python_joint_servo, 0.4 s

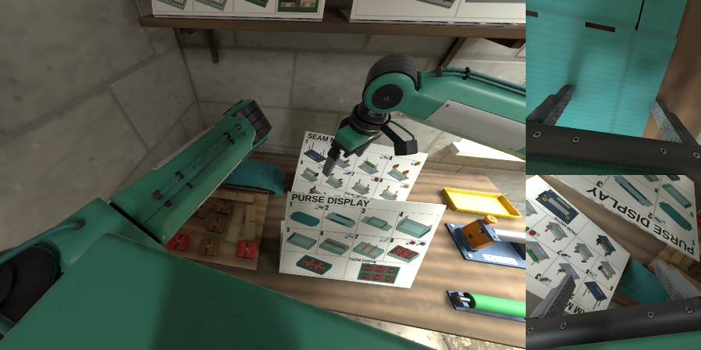R joints 97 32 -81 114 93 -97 32, 514 -84 1203, 14 2 -99, -76 65 -9, 110. L joints 91 -14 131 63 68 56 56, 701 360 874, -2 -1 -100, 99 14 -2, 110. Torso joints 741. Base. Head 17 49. Camera 132 23 1529, 63 20 -75, 29 -96 0
right.servo_j([1.699, 0.563, -1.415, 1.988, 1.623, -1.694, 0.562])
right.gripper.move(0.110)
left.servo_j([1.583, -0.240, 2.285, 1.106, 1.181, 0.972, 0.977])
left.gripper.move(0.110)
torso.move(0.741)
base.move(0.000, 0.000, 0.000)
head.move(0.299, 0.848)

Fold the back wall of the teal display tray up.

right.servo_j([1.698, 0.561, -1.416, 1.984, 1.623, -1.694, 0.560])
left.servo_j([1.568, -0.236, 2.287, 1.095, 1.185, 0.962, 0.978])
head.move(0.301, 0.848)
